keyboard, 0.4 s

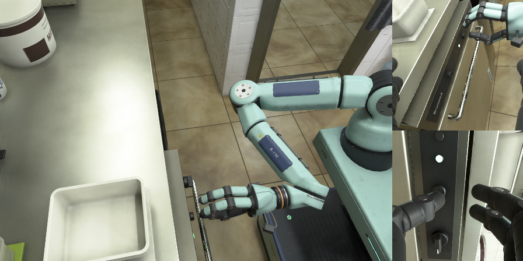R 47 712 262, -98 0 -18, 0 -100 0, 34, tips 0 -29 177, 15 27 178, -15 28 178. L 166 586 36, -58 48 66, 82 33 48, 152, tips 0 92 177, 15 -91 178, -15 -91 178. Camera 1575, 2 81 58, 100 -2 0

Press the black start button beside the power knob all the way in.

R> a4
